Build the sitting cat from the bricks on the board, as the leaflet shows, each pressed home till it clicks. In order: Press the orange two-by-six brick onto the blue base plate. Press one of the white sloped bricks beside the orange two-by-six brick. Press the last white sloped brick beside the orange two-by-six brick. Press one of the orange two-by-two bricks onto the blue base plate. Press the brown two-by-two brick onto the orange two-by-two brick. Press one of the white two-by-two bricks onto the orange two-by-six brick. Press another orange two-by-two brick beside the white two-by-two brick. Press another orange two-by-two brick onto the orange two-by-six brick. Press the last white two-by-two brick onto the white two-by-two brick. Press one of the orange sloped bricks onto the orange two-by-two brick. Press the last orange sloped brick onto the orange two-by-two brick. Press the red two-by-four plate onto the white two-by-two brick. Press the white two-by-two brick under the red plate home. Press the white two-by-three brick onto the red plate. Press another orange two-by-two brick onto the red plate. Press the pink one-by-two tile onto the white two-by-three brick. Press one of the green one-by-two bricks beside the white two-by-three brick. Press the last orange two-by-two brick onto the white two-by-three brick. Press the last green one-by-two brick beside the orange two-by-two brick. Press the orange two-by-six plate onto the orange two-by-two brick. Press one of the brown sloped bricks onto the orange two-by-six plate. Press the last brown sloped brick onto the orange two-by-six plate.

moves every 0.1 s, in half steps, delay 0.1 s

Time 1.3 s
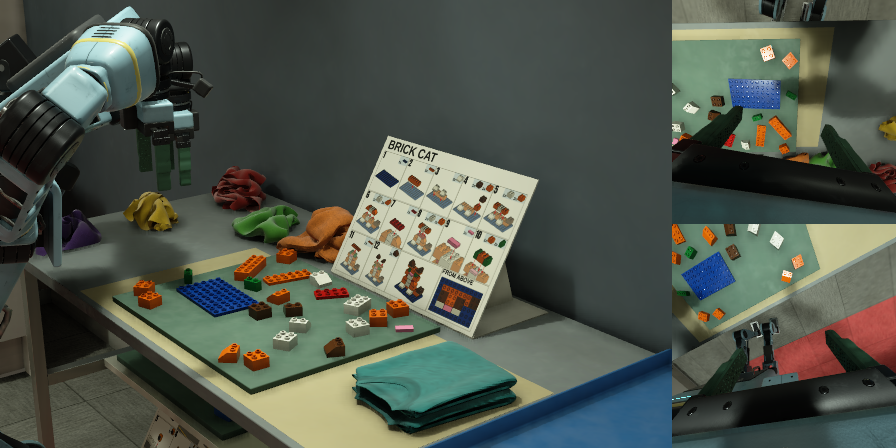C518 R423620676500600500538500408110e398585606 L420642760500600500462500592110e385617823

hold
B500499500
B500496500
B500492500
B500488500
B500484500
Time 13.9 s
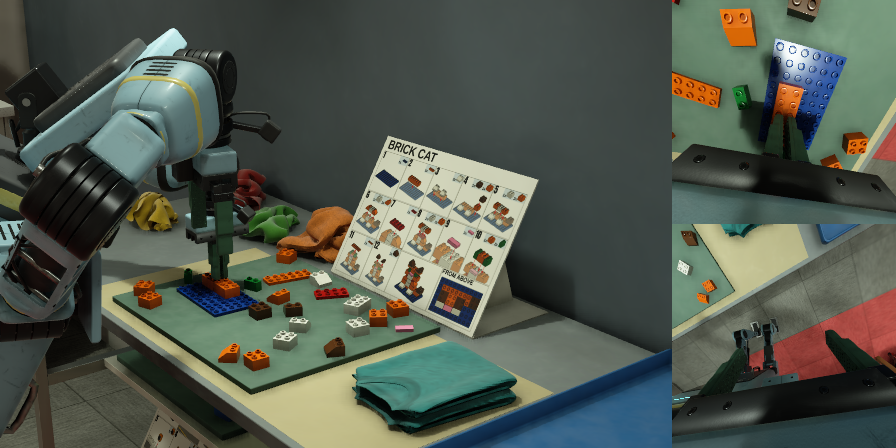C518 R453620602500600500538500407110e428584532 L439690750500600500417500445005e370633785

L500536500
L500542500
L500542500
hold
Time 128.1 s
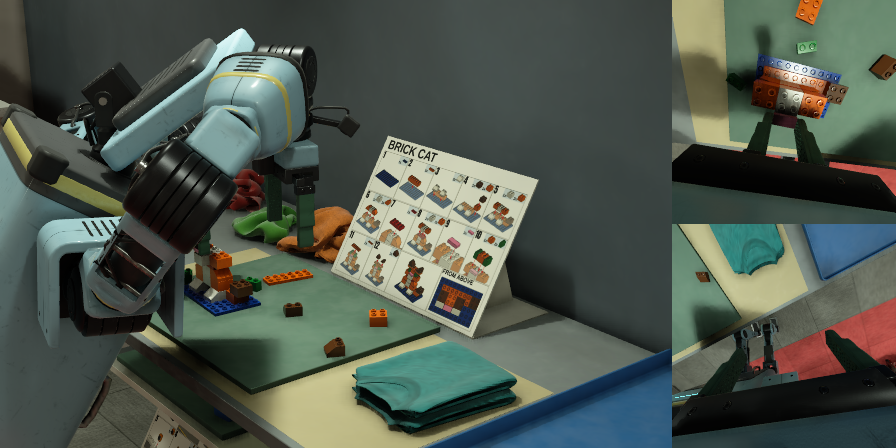C518 R479620608500600500538500407110e453585538 L430674746500600500554500416031e371628795

hold
hold
L500504502
L500502502500500500515
L500502500500500500509
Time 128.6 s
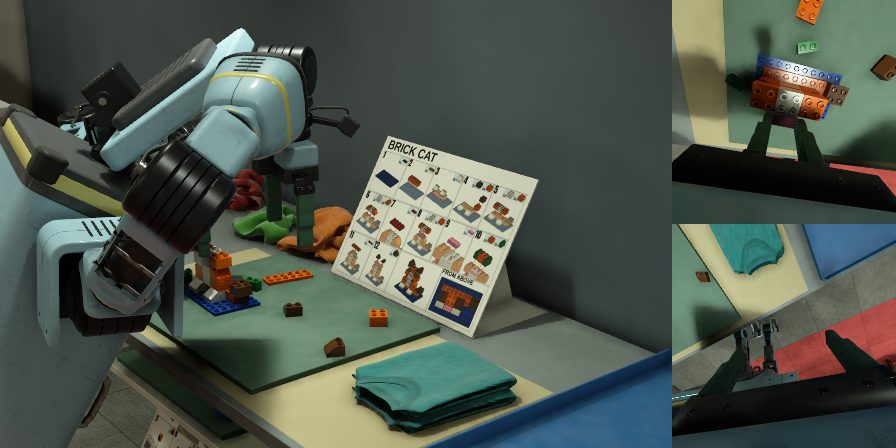C518 R479620608500600500538500407110e453585538 L430675746500600500554500416031e371628795

L500500500
hold
hold
hold
L502482500e502488498
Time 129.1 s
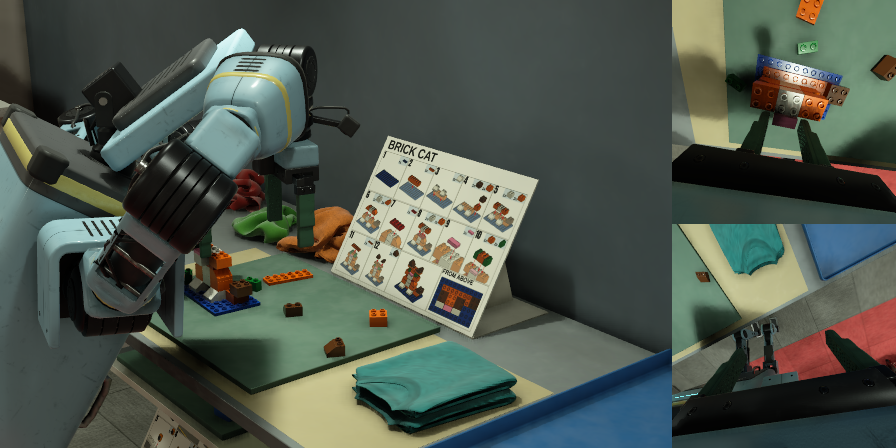C518 R479620608500600500538500407110e453585538 L430675746500600500554500416040e371628795

L502468500e502482498
L500476500
hold
L500500500
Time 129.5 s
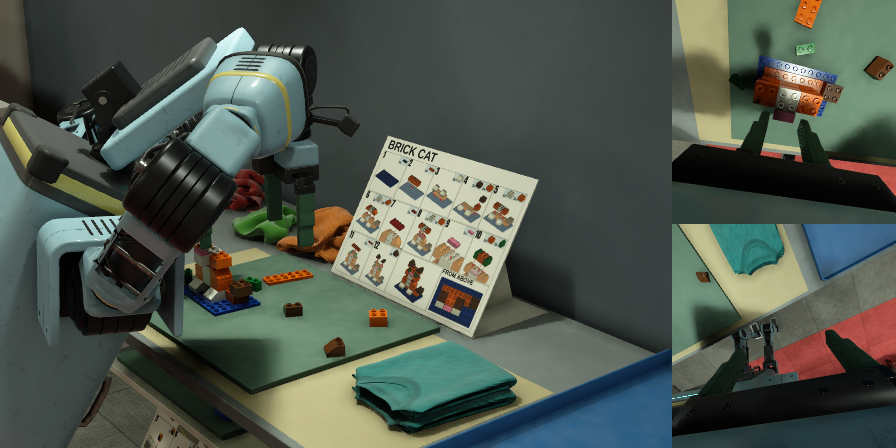C518 R479620608500600500538500407110e453585538 L431671746500600500554500416040e371626795

hold
B499501500
B492504500
B482508500
B478510500
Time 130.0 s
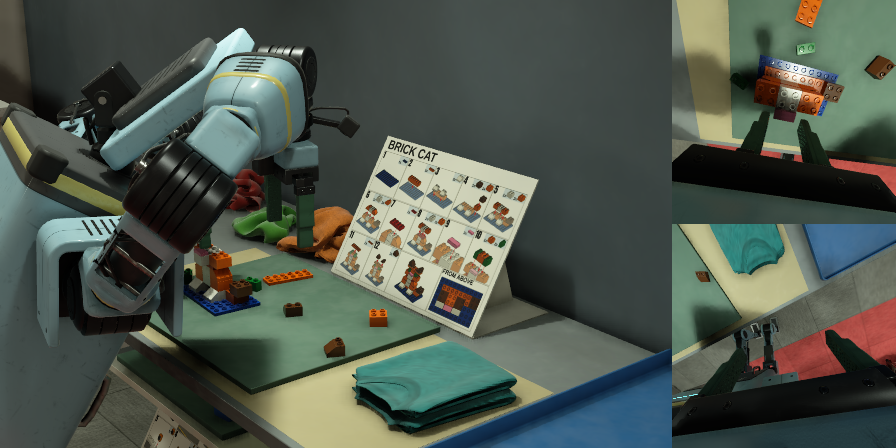C518 R478620608500600500538500407110e449585539 L429671746499600500554500416040e368626795

B483508500
hold
hold
hold
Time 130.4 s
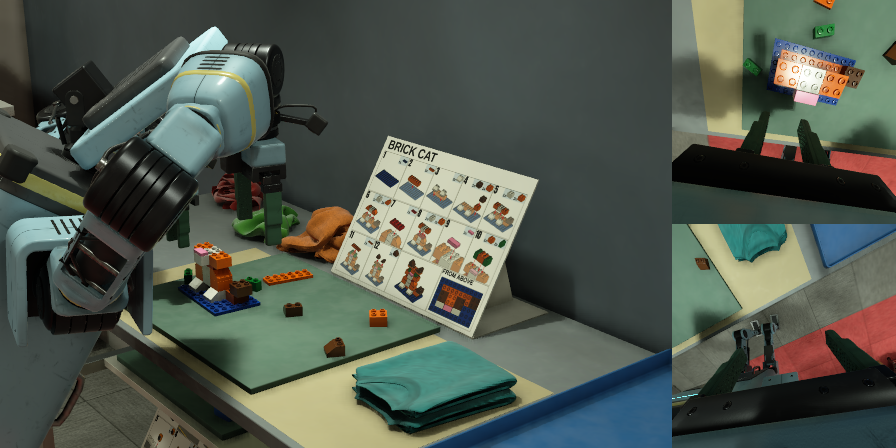C518 R469619609501600500538499407110e444585539 L420671746500600500554500416040e362626795

hold
hold
hold
hold
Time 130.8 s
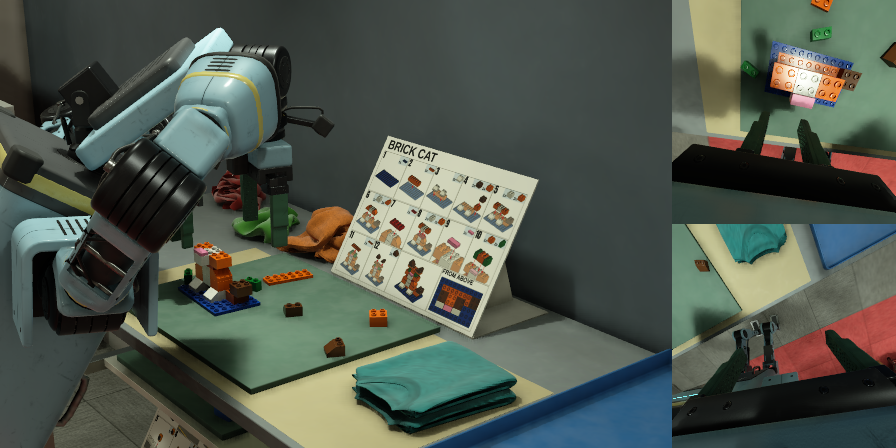C518 R470620609500600500538500407110e445585539 L422671746500600500554500416040e363626795

L498494522500510500503
L495490546500522500500
L495500568500536500500
L496516582500550500495
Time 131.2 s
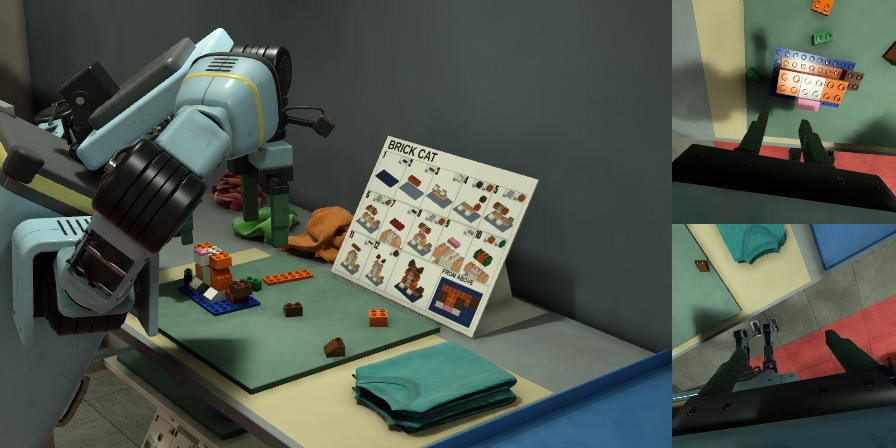C518 R470620609500600500538500407110e445585539 L421670753500600500544500410043e356628795

L496540578500552500500
L495560562502546500500
L495568534502530500500
L499566510
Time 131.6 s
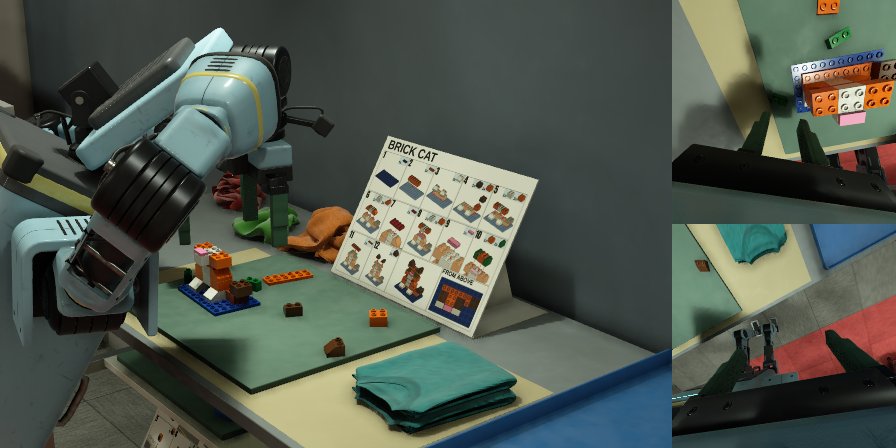C518 R470620609500600500538500407110e445585539 L420680768499600500510500401038e348634794

L502550500
L500534500
L500516502
L500506500
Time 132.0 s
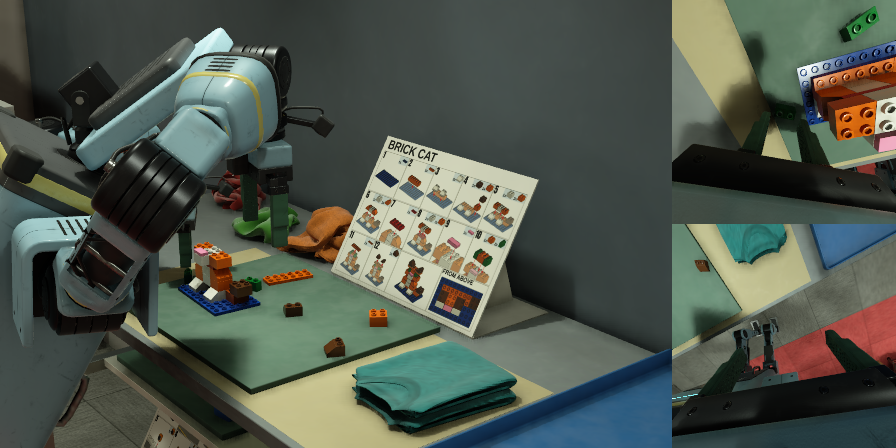C518 R471620609500600500538500407110e445585539 L420689768499600500508500400038e348635794

hold
hold
L498508500500498500500
L498516500
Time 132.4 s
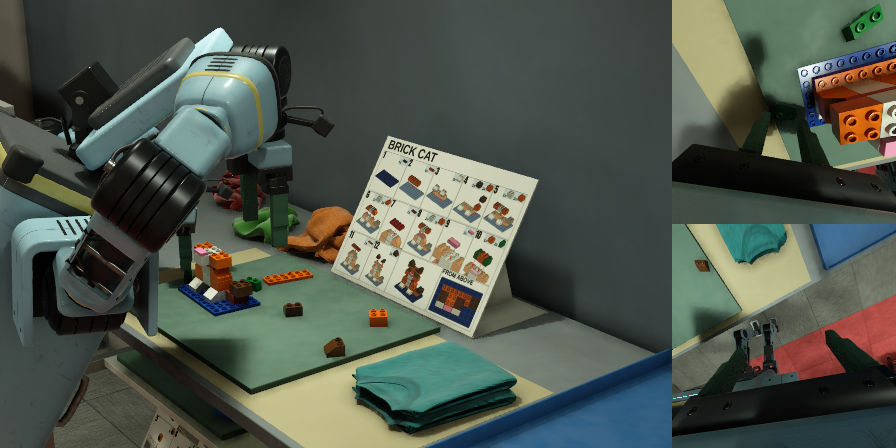C518 R471620609500600500538500407110e445585539 L420690769499600500508500400038e348635794

L500524500500498500500
L500528500
L500520500
L500510498
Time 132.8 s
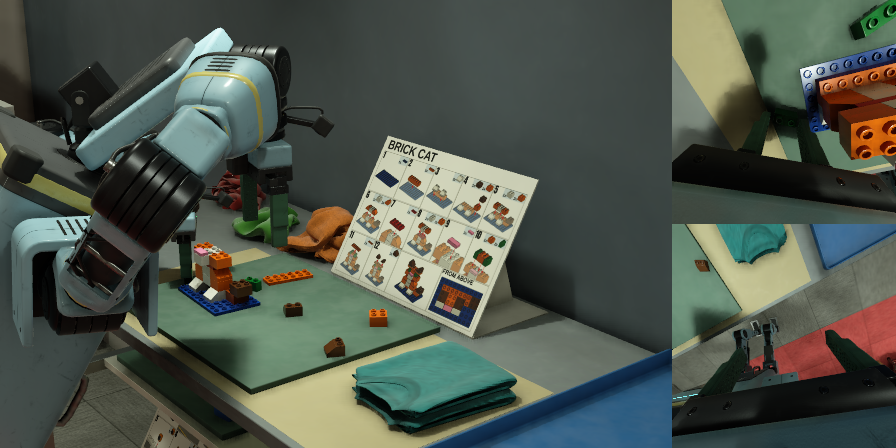C518 R471620609500600500538500407110e445585539 L420695769499600500510500400038e348636794

hold
hold
L500500500500500500462
hold
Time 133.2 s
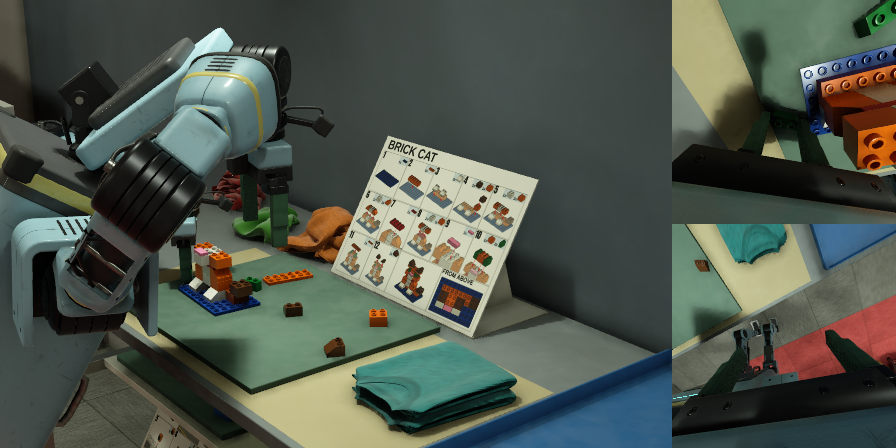C518 R471620609500600500538500407110e445585539 L420696768499600500510500400038e348636794

hold
hold
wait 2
L500476500500514500500
L502450498500530500500
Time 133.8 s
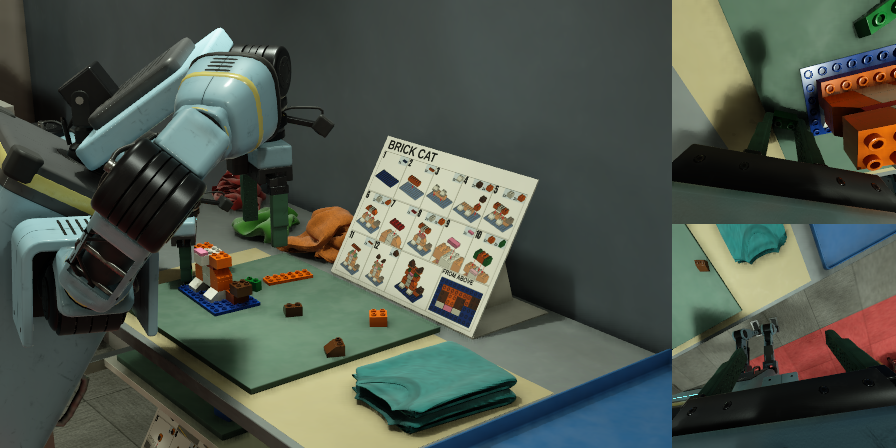C518 R471620609500600500538500407110e445585539 L420696768499600500508500400031e348636794

L504430496500548500500
L509420493500566500500
Re500500500 L511416489500576500500e522474504
L517424481500578500500e534470503
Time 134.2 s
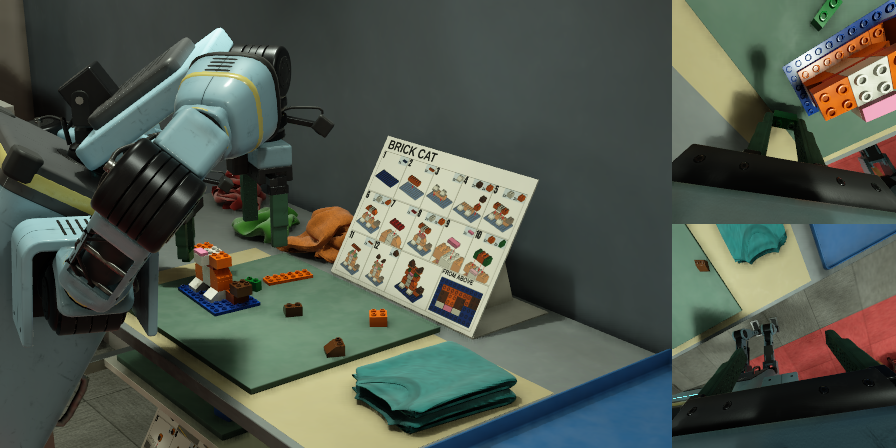C518 R470620609500600500538500407110e445585539 L421682767500600501475501403031e349634795

L533442466500576502500e556468504
L546464453500572502500
L544484453500556500500
L535500462498536500500
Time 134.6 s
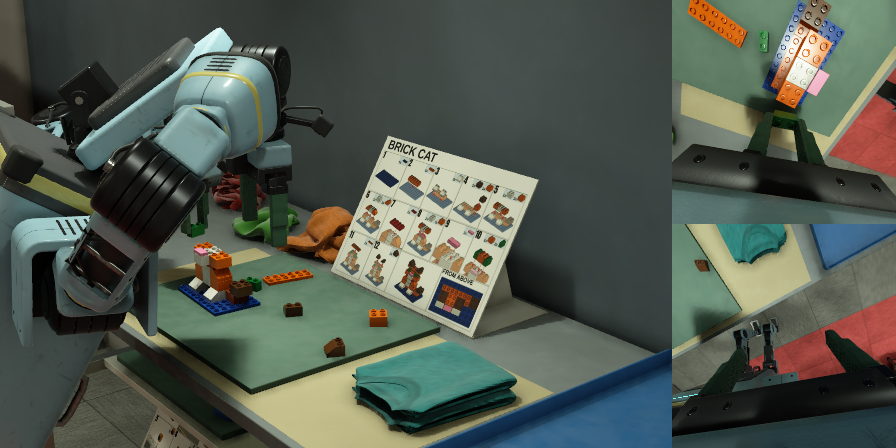C518 R471620609500600499538499407110e445585539 L429668759500600501423500437031e364626795

L518510477498518500500
L505514492
L500510500
L500504500
